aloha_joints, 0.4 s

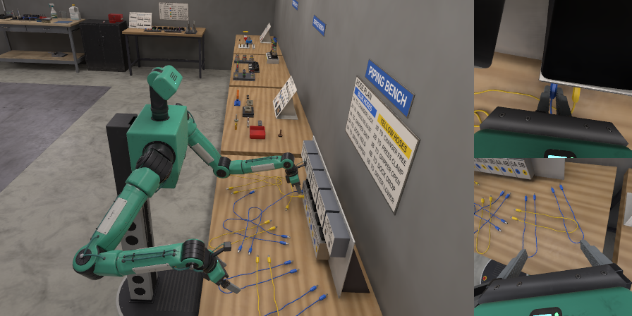R joints -41 49 54 120 85 -75 -31, 382 -557 216, 55 27 -79, 44 -90 0, 110. L joints 36 4 -13 75 7 -85 10, 756 205 68, 41 0 -91, -1 -100 0, 13. Torso joints 732. Base. Camera 387 -1402 1184, 1 87 -50, 100 1 3
[0.621, 0.074, -0.222, 1.302, 0.117, -1.476, 0.182, 0.12, -0.722, 0.853, 0.941, 2.097, 1.476, -1.304, -0.533, 1.00, 0.732, 0.000, 0.000, 0.000]

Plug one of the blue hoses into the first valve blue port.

[0.620, 0.075, -0.223, 1.304, 0.115, -1.468, 0.183, 0.30, -0.723, 0.852, 0.942, 2.096, 1.478, -1.305, -0.534, 0.57, 0.732, 0.000, 0.000, 0.000]
